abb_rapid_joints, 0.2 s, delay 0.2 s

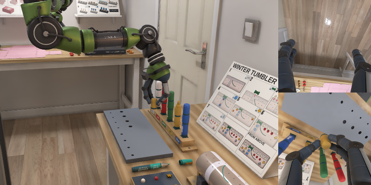R joints -1 1 90 -30 -73 -117, 498 -255 132, -4 9 -100, -53 84 10, 14, tips 0 -16 144, 12 16 146, -12 15 146. L joints 65 32 64 -38 -110 -74, 253 741 238, 0 0 -100, -100 0 0, 126, tips 0 75 145, 12 -74 147, -12 -74 147. Torso joints 841. Base. Camera 72 -1178 519, 34 88 -33, 93 -36 2
T_ROB_R: MoveAbsJ [-0.7,1.1,89.9,-29.9,-73.3,-116.8], vmax, fine, tool0;
T_ROB_R: g_MoveTo 14.0;
T_ROB_R: Set_thumb [0.0,-15.8,144.5];
T_ROB_R: Set_index [11.5,15.6,146.1];
T_ROB_R: Set_middle [-11.5,15.0,146.1];
T_ROB_L: MoveAbsJ [65.0,31.6,63.9,-38.3,-110.1,-73.8], vmax, fine, tool0;
T_ROB_L: g_MoveTo 126.1;
T_ROB_L: Set_thumb [0.0,75.2,145.4];
T_ROB_L: Set_index [11.5,-74.1,146.5];
T_ROB_L: Set_middle [-11.5,-74.1,146.5];
Set_torso [841.5];
Set_base [0.0,0.0,0.0];

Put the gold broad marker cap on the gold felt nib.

T_ROB_R: MoveAbsJ [1.3,5.7,92.2,-27.8,-78.1,-121.8], vmax, fine, tool0;
T_ROB_R: g_MoveTo 0.5;
T_ROB_R: Set_thumb [0.0,-4.8,140.8];
T_ROB_R: Set_index [11.5,6.0,143.3];
T_ROB_R: Set_middle [-11.5,7.2,143.3];
Set_base [0.2,0.1,0.0];
